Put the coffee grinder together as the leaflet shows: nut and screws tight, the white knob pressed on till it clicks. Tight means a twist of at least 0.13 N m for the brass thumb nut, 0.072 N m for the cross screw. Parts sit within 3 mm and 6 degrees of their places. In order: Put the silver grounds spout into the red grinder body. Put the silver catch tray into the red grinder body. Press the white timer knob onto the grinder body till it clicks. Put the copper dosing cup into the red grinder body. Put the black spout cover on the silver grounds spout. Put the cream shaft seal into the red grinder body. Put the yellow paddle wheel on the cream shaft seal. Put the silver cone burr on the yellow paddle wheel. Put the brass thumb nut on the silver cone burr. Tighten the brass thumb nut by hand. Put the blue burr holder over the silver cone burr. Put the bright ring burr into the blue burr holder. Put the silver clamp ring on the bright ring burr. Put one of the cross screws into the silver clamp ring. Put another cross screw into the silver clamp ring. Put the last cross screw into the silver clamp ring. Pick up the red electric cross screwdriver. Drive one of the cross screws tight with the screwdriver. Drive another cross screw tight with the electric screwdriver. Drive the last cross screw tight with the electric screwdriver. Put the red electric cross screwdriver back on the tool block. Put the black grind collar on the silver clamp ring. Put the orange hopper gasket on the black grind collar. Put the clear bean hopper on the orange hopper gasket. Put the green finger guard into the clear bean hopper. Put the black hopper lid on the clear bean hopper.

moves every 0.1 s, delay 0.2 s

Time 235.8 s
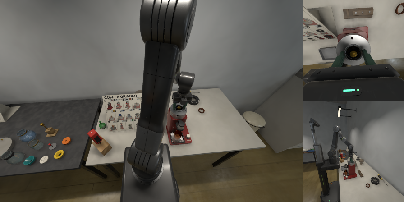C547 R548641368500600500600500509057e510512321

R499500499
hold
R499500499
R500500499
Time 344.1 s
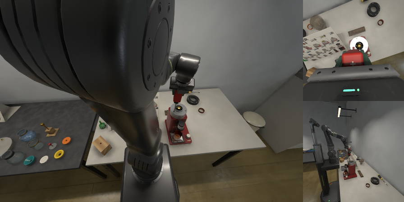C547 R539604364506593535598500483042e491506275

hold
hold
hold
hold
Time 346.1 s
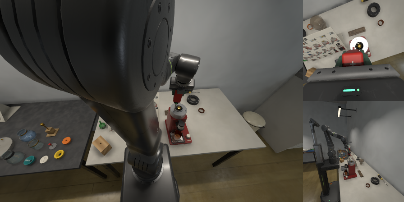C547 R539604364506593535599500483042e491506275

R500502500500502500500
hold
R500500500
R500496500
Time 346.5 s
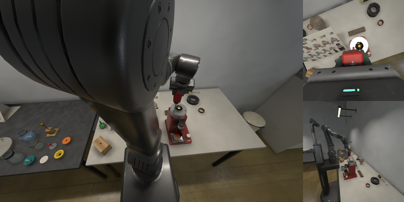C547 R539604364506593535598500482042e491506275

R500492500
R500487500
R501487503
R503490509
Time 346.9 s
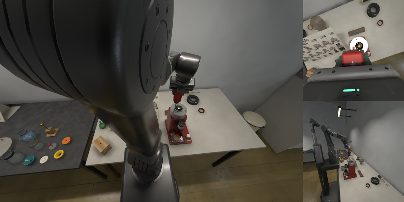C547 R539603364506593535598500482042e491506274

R506494515
R508496521
R510498524
R511500524
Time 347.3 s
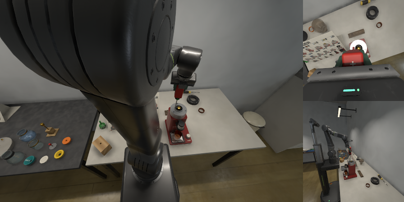C547 R542599371506593535598500482042e493506279

R511502522
R508504518
R505505513
R503506507
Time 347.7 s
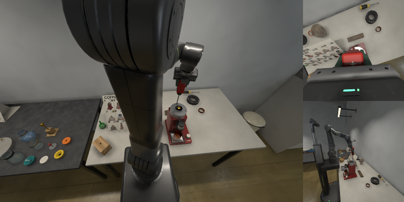C547 R546600379506593535598500482042e496505287

R502504503
R500501501
hold
hold
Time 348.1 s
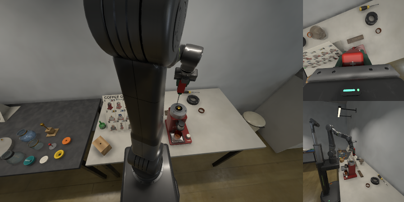C547 R548602383506593535598500482042e498506293

hold
hold
hold
R499498498
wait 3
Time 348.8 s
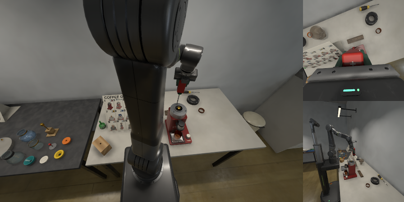C547 R547602382506593535598500482042e498506292

R500500499
hold
R499501499
R499501499
R500501499
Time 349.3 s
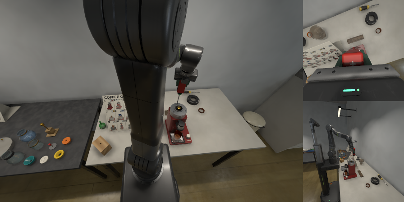C547 R547603382506593535598500482042e498506293

R500501499
R499502499
R499502499
R499503499
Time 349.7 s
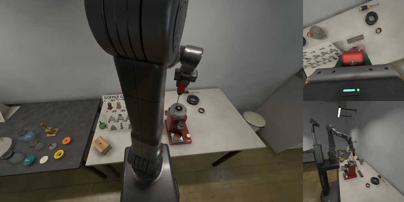C547 R548603382506593536598500482042e498506293

hold
R499504499
hold
R499505499
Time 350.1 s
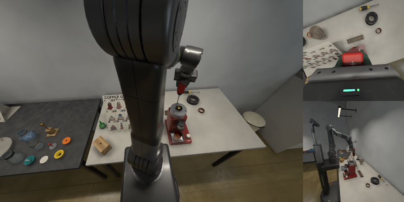C547 R548603382506593536598500482042e498506293

hold
hold
hold
R500506499
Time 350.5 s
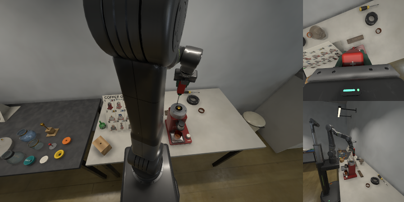C547 R547604382507593536598500482042e498505293

hold
hold
R499506500
hold
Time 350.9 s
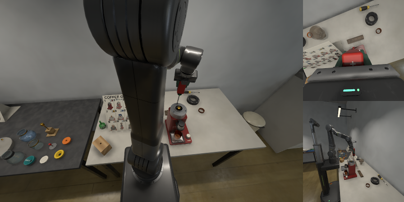C547 R548604382506593536598500482042e498505293

hold
hold
hold
hold
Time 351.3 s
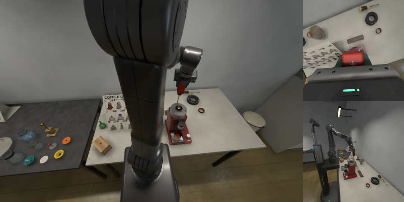C547 R547604382507593536598500482042e498506293

hold
hold
hold
hold
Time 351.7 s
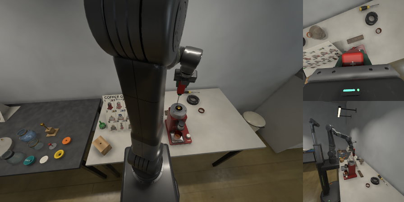C547 R547604382507593536598500482042e498506293

hold
hold
hold
hold
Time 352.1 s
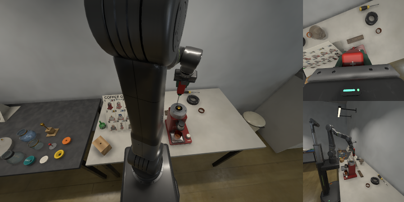C547 R547604382507593536598500482042e498506293

hold
hold
hold
hold
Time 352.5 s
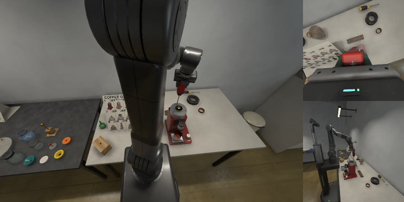C547 R547604382506593536598500483042e498506293

hold
R500499499
R500496499
R500492499
